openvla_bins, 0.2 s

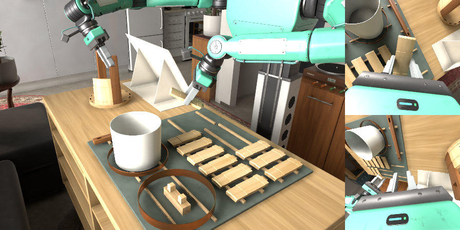R -229 -188 1009, 47 85 24, -48 2 88, 24. L 52 -60 952, -48 70 54, 9 -57 82, 41. Base. Camera 541, 0 -89 -45

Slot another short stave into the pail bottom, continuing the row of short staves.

161 125 107 95 97 99 56 104 114 129 122 135 153 72 128 128 128
